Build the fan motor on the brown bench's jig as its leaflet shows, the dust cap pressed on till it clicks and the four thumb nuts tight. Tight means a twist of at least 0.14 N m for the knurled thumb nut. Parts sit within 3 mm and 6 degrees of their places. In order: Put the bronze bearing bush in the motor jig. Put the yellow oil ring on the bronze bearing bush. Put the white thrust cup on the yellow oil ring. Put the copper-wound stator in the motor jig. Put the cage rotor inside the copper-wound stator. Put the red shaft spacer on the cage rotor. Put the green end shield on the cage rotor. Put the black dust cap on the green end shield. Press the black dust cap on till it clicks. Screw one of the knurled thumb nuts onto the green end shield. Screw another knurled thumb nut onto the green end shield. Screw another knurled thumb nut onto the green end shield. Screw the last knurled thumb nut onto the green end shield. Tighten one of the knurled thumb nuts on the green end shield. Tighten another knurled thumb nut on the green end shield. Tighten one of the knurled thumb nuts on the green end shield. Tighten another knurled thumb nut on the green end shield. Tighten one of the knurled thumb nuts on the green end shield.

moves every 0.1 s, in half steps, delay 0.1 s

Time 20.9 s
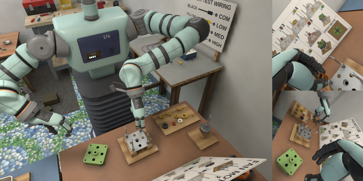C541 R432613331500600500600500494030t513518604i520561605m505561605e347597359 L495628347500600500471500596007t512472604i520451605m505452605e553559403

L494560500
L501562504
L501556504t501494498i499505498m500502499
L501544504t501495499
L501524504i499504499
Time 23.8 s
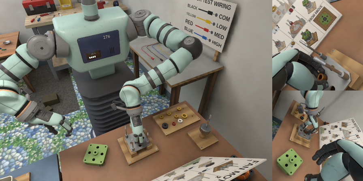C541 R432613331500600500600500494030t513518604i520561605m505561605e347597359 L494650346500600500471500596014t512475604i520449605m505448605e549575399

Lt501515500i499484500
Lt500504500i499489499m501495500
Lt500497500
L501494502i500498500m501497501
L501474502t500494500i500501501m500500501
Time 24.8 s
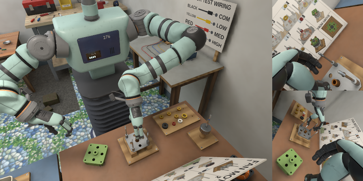C541 R432613331500600500600500494030t513518604i520561605m505561605e347597359 L494634346500600500471500596030t513479604i519434605m505439605e551564400

L572468546500496500500m500499500
L586498556500494500500i500502500
L591520558502494499500t500501500
L589532557502494499500
L586538556502492499500
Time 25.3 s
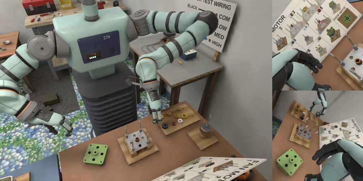C541 R432612331500600500600500494030t513518604i520561605m505561605e347597359 L514628358500600499467501594037t513485605i520436605m505436605e567559418

L584542555500492500500e540516581
L582542556500494500500
L582542556500494500500
L584544555502494499500
L578540551500494500500
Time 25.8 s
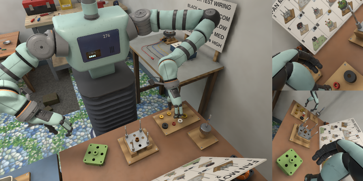C541 R432613331500600500600500494030t513518604i520561605m505561605e347597360 L537640373499600500461500592037t513485605i520436605m505436605e578563441

L561530540500494500500
L542520529
L521510516499498498500
L506502506
L501498502
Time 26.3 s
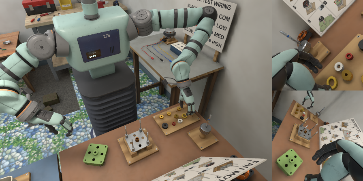C541 R432612331500600500600500494030t513518604i520561605m505561605e348597360 L552648383500600500458500591037t513485605i520436605m505436605e580565455

hold
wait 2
L498496501
L496498499
hold
hold
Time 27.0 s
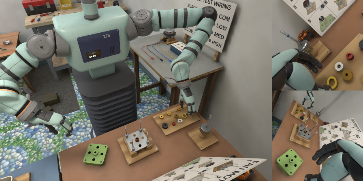C541 R432612331500600500600500494030t513518604i520561605m505561605e348597360 L552648383500600500457500590037t513485605i520436605m505436605e580565455

hold
L501496502500514500500
L501496502500530500500
L501496504500544500500
L501496504500556500500e499476515
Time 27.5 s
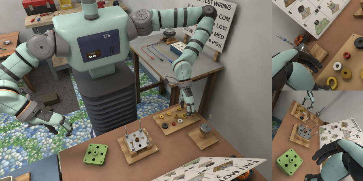C541 R432612331500600500600500494030t513518604i520561605m505561605e348597360 L552648383500600500472500596037t513485605i520436605m505436605e580564457

L501498504501564502500
L499498503501564502500
L498496501499558503500
L496498501501550502500
L499496498498542501500
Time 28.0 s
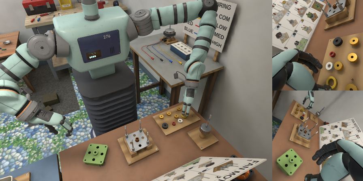C541 R432612331500600500600500494030t513518604i520561605m505561605e347597359 L551649383499600501528500596037t513485605i520436605m505436605e579556457

L506492498497534499500e470438424
L504494501499530498500e483472459
L498498507504530499500
L500498506504528499500
L501498504500528500500
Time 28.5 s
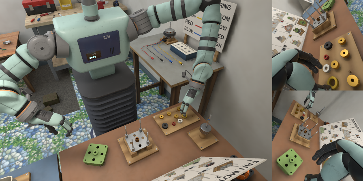C541 R432613331500600500600500494030t513518604i520561605m505561605e347597359 L552648383500600500557500582037t513485605i520436605m505436605e574545443

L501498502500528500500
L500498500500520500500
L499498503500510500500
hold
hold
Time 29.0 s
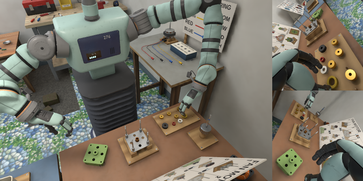C541 R432613331500600500600500494030t513518604i520561605m505561605e347597359 L552648383499600500571500571037t513485605i520436605m505436605e573545440

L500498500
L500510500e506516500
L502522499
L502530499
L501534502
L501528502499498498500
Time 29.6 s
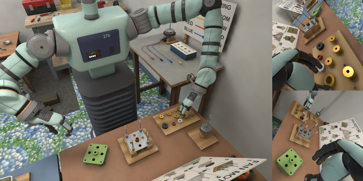C541 R432612331500600500600500494030t513518604i520561605m505561605e348597360 L552653383499600501571500571037t513485605i520436605m505436605e575549439

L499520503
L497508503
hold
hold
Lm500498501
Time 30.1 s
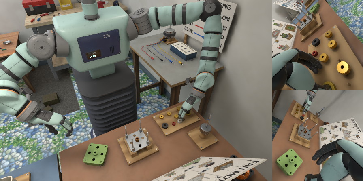C541 R432612331500600500600500494030t513518604i520561605m505561605e348597360 L552658383500600500570500571036t513485605i520436605m505437605e576553439

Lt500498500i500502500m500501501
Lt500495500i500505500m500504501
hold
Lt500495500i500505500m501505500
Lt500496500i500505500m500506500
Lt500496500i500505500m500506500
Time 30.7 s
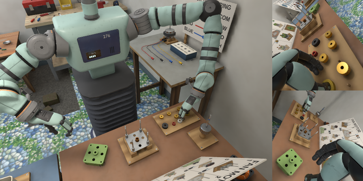C541 R432612331500600500600500494030t513518604i520561605m505561605e348597360 L552658383500600500570500571026t513480605i520441605m505442606e576554439

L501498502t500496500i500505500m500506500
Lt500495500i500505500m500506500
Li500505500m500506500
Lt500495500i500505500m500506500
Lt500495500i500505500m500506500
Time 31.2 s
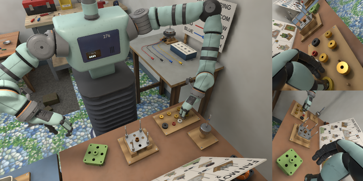C541 R432612331500600500600500494030t513518604i520561605m505561605e348597360 L552658383500600500570500571013t513475605i520449605m505451606e576553439

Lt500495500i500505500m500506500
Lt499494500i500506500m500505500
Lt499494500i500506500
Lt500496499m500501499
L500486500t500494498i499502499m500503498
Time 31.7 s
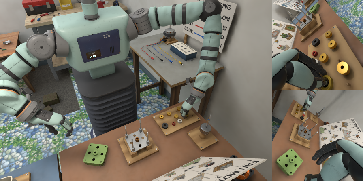C541 R432612331500600500600500494030t513518604i520561605m505561605e348597360 L552658383500600501570500571002t513470606i521456606m505457606e576553438

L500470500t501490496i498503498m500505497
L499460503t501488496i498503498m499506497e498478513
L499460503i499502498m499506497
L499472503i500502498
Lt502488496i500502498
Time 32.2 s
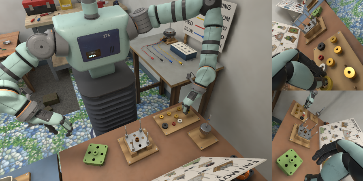C541 R432612331500600500600500494030t513518604i520561605m505561605e348596360 L552650383500600500570500571000t512470605i519458605m505458605e575548441

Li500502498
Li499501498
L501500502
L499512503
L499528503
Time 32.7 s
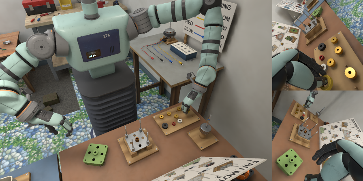C541 R432612331500600500600500494030t513518604i520561605m505561605e348597360 L552650383500600501570500571000t513469605i520456605m505458605e575547441

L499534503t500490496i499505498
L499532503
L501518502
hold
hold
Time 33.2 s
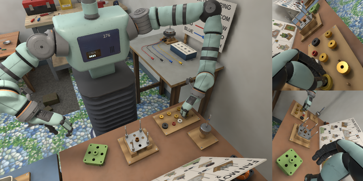C541 R432613331500600500600500494030t513518604i520561605m505561605e348597360 L552658383500600501570500571000t514468604i520455605m505458605e576554440

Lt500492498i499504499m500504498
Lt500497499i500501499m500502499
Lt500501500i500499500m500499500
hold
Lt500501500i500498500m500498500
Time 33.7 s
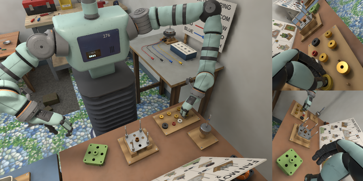C541 R432612331500600500600500494030t513518604i520561605m505561605e348597360 L552658383500600501570500571001t514470604i520455605m505457605e576554440

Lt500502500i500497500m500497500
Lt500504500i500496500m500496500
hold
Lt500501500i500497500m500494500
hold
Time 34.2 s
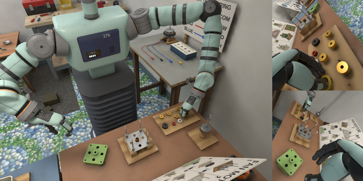C541 R432612331500600500600500494030t513518604i520561605m505561605e348597360 L552658383500600501570500571010t514474604i520451605m505453605e576554440

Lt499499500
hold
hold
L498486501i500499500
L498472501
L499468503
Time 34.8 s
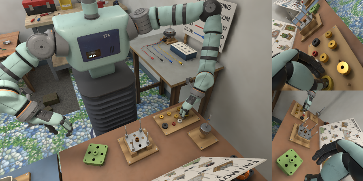C541 R432612331500600500600500494030t513518604i520561605m505561605e348597360 L552657383500600500570500571012t513473604i520449605m505448605e576553440

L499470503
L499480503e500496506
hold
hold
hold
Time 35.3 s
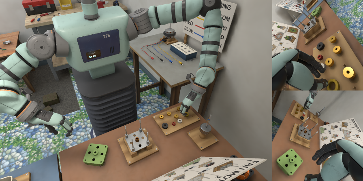C541 R432613331500600500600500494030t513518604i520561605m505561605e348597360 L552651383500600500570500571012t513473604i520448605m505448605e576550442

R499498503 L505490507499500503500t500503500i500498500m500498500
L509484514497500503500t500508500i500492500m500492500
L512484517495502504500t500512500i500488500m500488500
L512484515
L507490508498500501500
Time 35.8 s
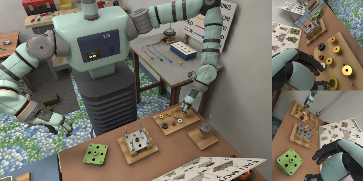C541 R432613331500600500600500494030t513518604i520561605m505561605e347597360 L554649385498600498570503571025t513479605i520442605m505442605e576549446

Lt500503500
hold
hold
L498510501e505518502
L498522501
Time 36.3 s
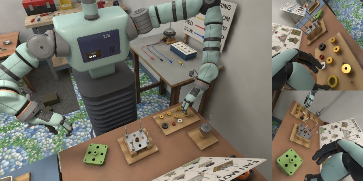C541 R432613331500600500600500494030t513518604i520561605m505561605e348597360 L555648386497600498570504571037t512485605i520436605m505436605e577549448

L499530503
L499532503
L498528501
L498518501
L499508503
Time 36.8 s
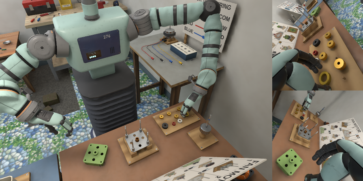C541 R432613331500600500600500494030t513518604i520561605m505561605e348597359 L555657386497600498570504571037t512485605i520436605m505436605e578556447

hold
hold
hold
L498500501505500496500t500497500i500502500m500503500
L500498500508500493500t500494500i500504500m500505500
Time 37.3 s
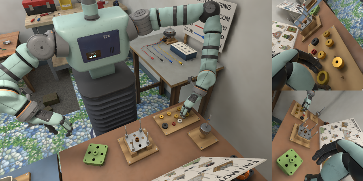C541 R432613331500600500600500494030t513518604i520561605m505561605e348597359 L555658386498600498570503571037t512485604i520436605m505436605e578557446

Lm500505500
Lt500495500i500504500m500505500
Lt500496500i500504500m500505500
Lt500496500i500504500m500505500
Lt500496500i500504500m500505500
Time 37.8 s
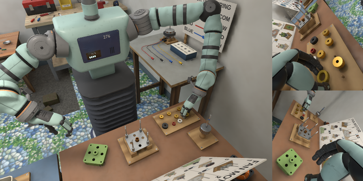C541 R432613331500600500600500494030t513518604i520561605m505561605e348597359 L555658386501600501571498571025t513479604i520441605m505443605e577555443

Lt500500499i500499500m500501500
Lt500496499i500501500m500502499
Lt501491497i499502499m500503498
Lt501488497i499505499m500505498
L498494501
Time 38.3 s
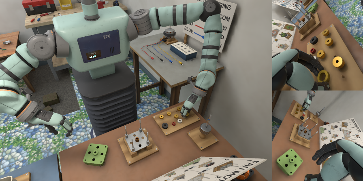C541 R432613331500600500600500494030t513518604i520561605m505561605e348597359 L555658386501600501570499571022t513478604i520442605m505445605e577555443

L498492501t501491498
L501492502
L501492502
L499488503t500491498
L499482503
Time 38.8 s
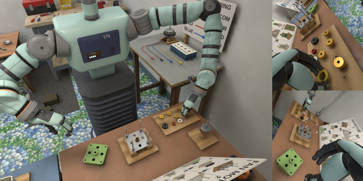C541 R432613331500600500600500494030t513518604i520561605m505561605e347597359 L555657385501600501571499571021t513477604i520443605m506445605e577554444

L500474500
L499468503e497482510
L499470503
L498478501e500494506
hold
